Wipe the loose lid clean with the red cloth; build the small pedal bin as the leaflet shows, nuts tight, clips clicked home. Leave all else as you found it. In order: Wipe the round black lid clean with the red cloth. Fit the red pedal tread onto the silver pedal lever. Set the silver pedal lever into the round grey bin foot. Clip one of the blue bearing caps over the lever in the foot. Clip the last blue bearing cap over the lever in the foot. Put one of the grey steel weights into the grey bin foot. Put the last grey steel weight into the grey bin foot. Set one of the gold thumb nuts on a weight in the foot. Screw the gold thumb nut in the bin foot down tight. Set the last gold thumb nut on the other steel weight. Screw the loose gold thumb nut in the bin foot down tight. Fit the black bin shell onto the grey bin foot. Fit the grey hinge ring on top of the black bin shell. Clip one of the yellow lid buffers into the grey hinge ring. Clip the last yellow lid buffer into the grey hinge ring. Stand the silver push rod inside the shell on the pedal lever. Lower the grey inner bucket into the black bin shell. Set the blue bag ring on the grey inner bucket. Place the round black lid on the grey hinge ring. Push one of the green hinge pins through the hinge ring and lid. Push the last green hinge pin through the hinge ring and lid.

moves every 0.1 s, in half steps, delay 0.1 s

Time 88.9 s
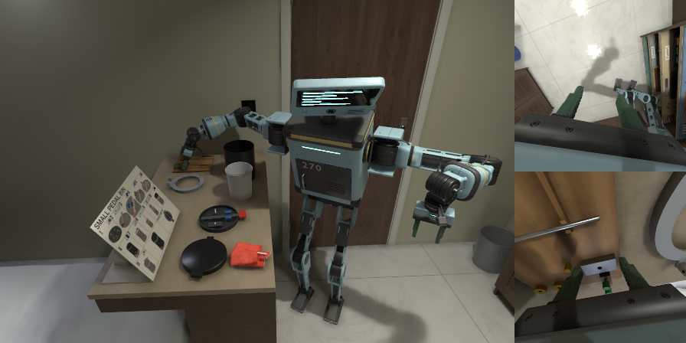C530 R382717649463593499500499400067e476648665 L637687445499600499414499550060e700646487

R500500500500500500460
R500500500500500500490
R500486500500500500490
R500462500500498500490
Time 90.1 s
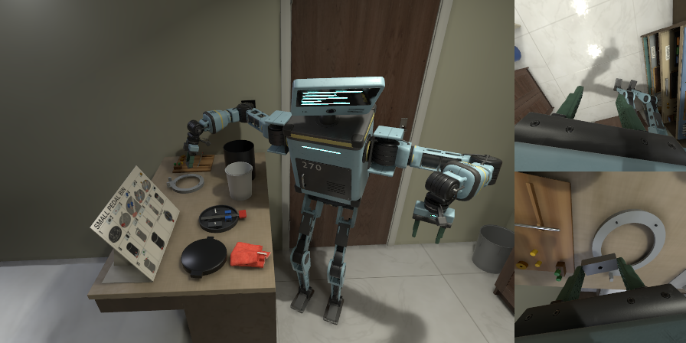C530 R398699621472596490541503409060e479642667 L637687445499600499414499550060e700645487

R559490387500452493500e475498484
R561492385499450494500e470502480
R561494385498450496500e465508476
R558492386495450496500e460508473
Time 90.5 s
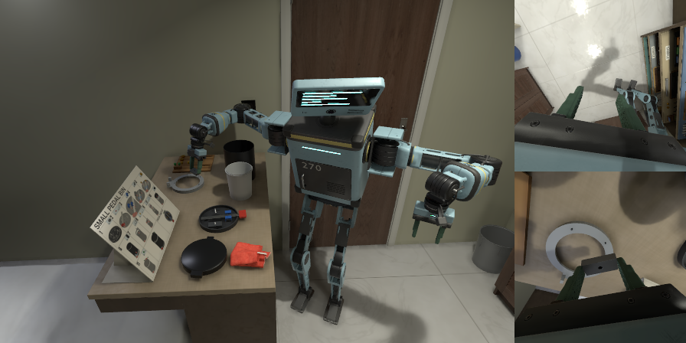C530 R411697596481597482572501430060e474642664 L637687445499600499414499550060e700646487

R558496386494450498500e455506464
R558498386494450498500e451510458
R559500387494452501500
R558502389493454502500
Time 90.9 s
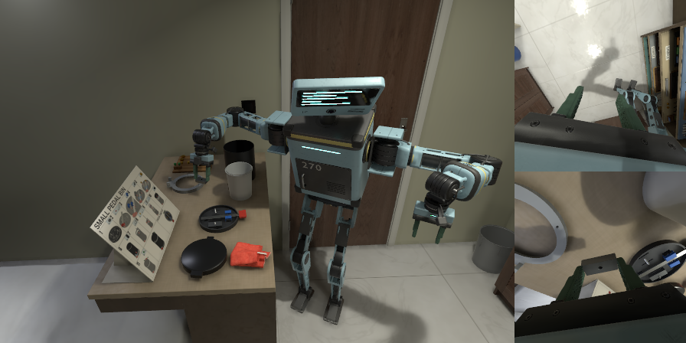C530 R423696572491596474592498462060e465644656 L637687445499600499414499550060e700645487

R558508389492456501500
R555512389490458503500
R553522400490460503500
R546534415490464503500
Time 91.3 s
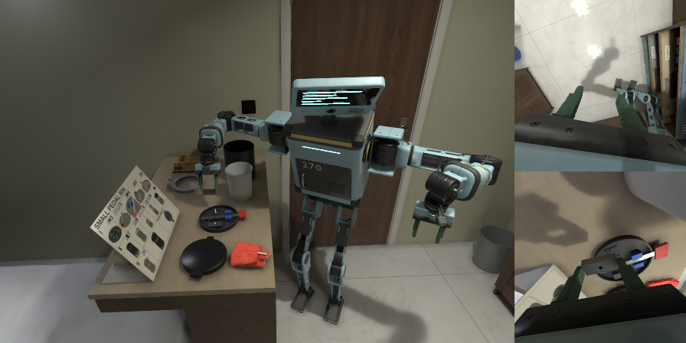C530 R436699547499594467600499494060e453645643 L637687445499600499414499550060e700645487

R532542441493474502500
R513548472496486502500
R502538494
R499516502
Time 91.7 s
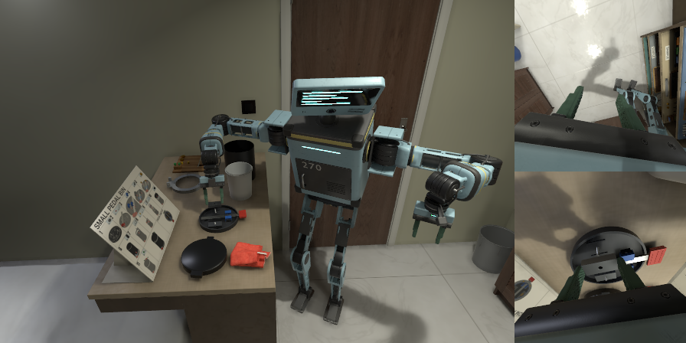C530 R442708536503593463599501511060e447647633 L637687445499600499414499550060e700645487

R500502503
hold
hold
R497504500497500498500
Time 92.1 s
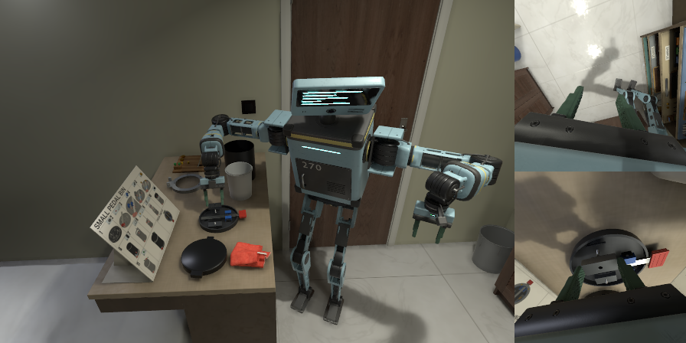C530 R442709537503593463599501510060e447647633 L637687445499600499414499550060e700645487

R497510500496500499500
R499512502497500500500
R500510500
R500508500
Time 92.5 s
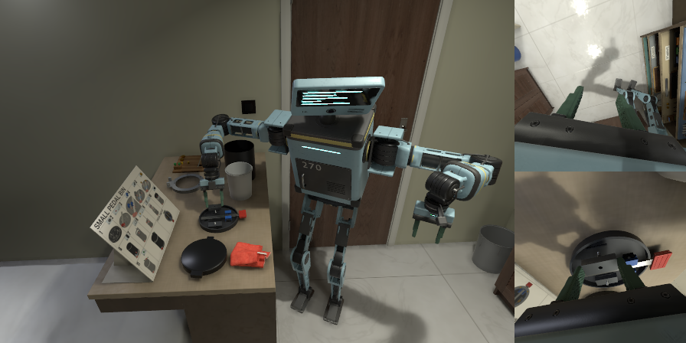C530 R441711537504592461599500510060e447647634 L637687445499600499414499550060e700645487

R500506500
hold
hold
hold
R500510500
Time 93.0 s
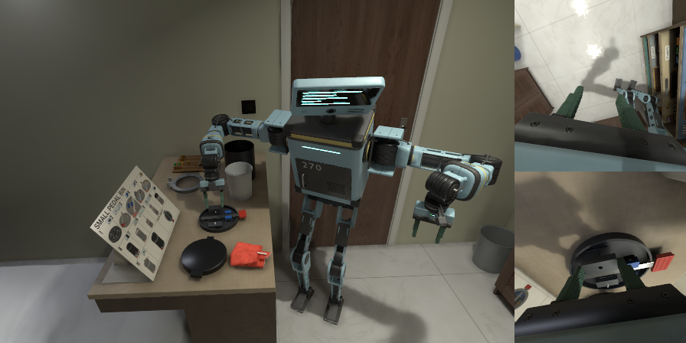C530 R441712537504592461599500510060e447647634 L637687445499600499414499550060e700645487

R502520501
R502524501
R500520500
R500512500
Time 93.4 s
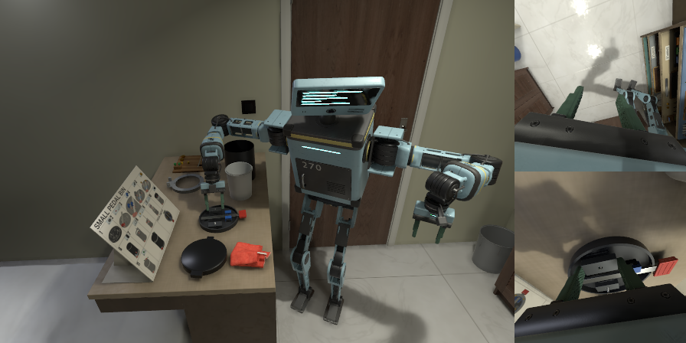C530 R441716537504592461599500510060e447647633 L637687445499600499414499550060e700645487

hold
hold
R500502500500500500510
R500502500500500500507
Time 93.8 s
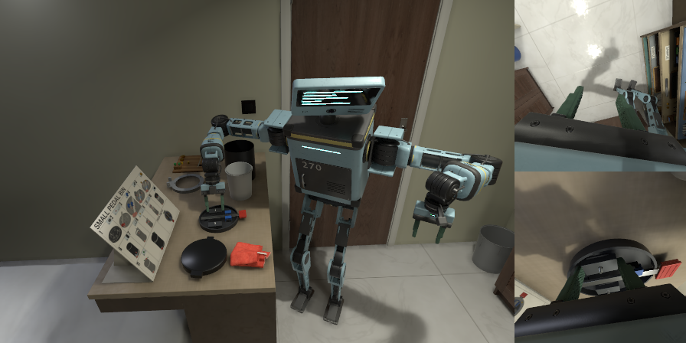C530 R441717537504592461599500510060e447648633 L637687445499600499414499550060e700645487

hold
hold
R500484500
R500456500500502500500
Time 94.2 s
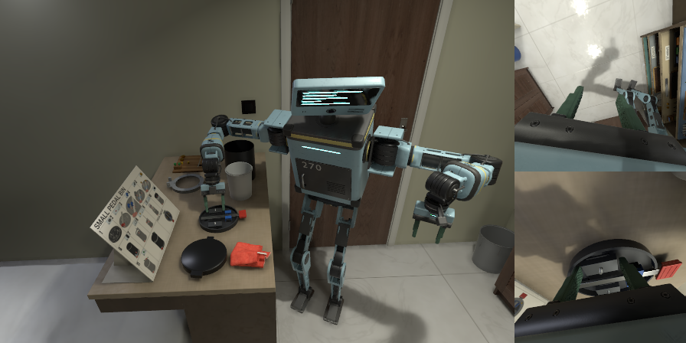C530 R441718537504592461599500510067e447648633 L637687445499600499414499550060e700645487

R488440519503510500500
R473442550506522495500
R457452578509532494500e534492558
R445464601511538496500e545496564
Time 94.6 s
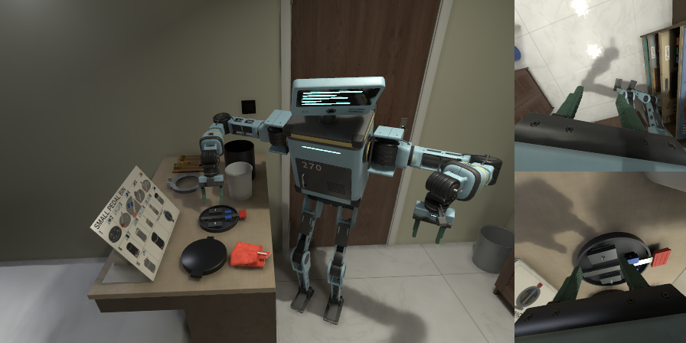C530 R439707542502593463600499502067e449645638 L637687445499600499414499550060e700645487

R438476616511542496500e553492567
R437484621511544496500e553490562
R437486621511546496500e550490553
R437492621508548496500e550488547
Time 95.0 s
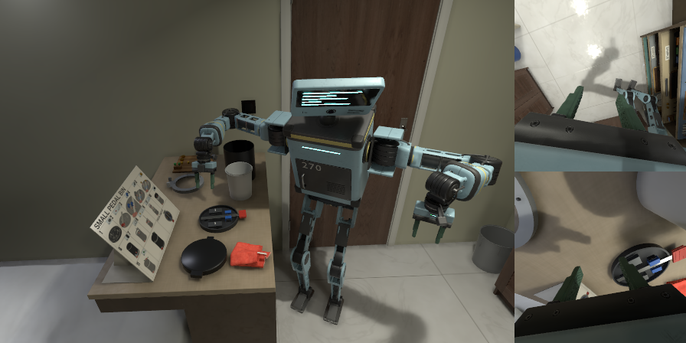C530 R426701566495595470596496471067e460644652 L637687445499600499414499550060e700645487

R439496622508550499500e546490539
R439494622508550499500e540490533
R439496622507550500500e535492526
R439496622506552502500e532492521
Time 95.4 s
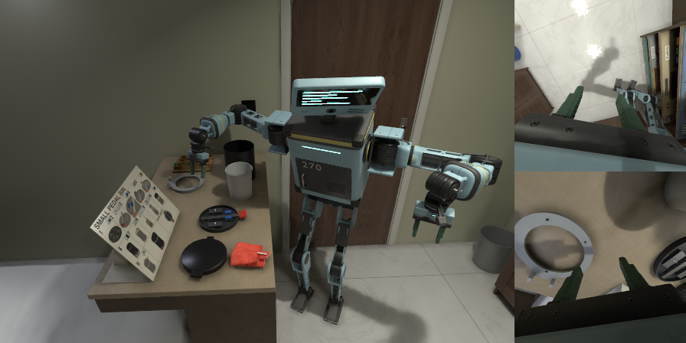C530 R411699596487597480575497434067e472641663 L637687445499600499414499550060e701645487

R441498623505552504500e525492516
R441498623504552505500e519494512
R438498623504550505500e514494508
R439500622502550507500e505500504
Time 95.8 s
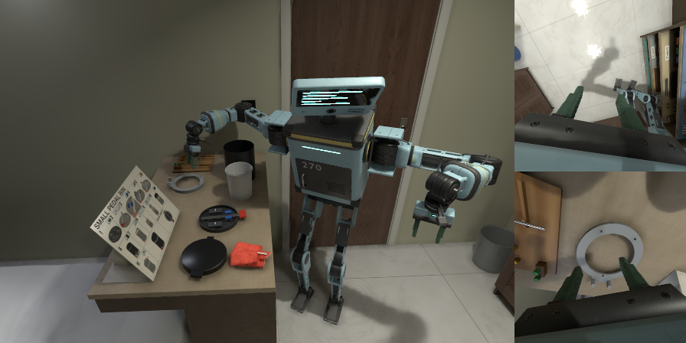C530 R399698619480597488549500413067e476640665 L637687445499600499414499550060e701645487

R439500622501550508500e500502500
R439502622500548510500e491506496
R439506619500544510500e483510490
R439510619500544510500e473512482
